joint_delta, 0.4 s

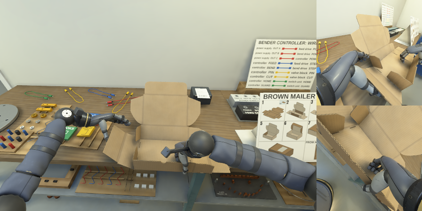R joints 55 39 -72 118 42 -85 60, 458 -99 903, -19 -4 -98, 96 21 -20, 52, tips 15 12 124, 21 79 125, 4 79 125, -12 74 122, -28 76 109. L joints 37 32 -20 76 92 -75 -8, 581 167 967, -31 -65 -70, -85 51 -10, 96, tips 17 21 119, 21 -106 124, 4 -106 125, -13 -107 122, -28 -104 102. Torso joints 731. Base. Camera 135 0 1456, 79 -1 -61, -1 -100 0

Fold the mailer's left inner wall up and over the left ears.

R496498494488507498494499t500501500i500500501m500500500r500500500l500500500 L524475488444486509645500t503487505i500500500m500500500r500500500l500499500 B500500500
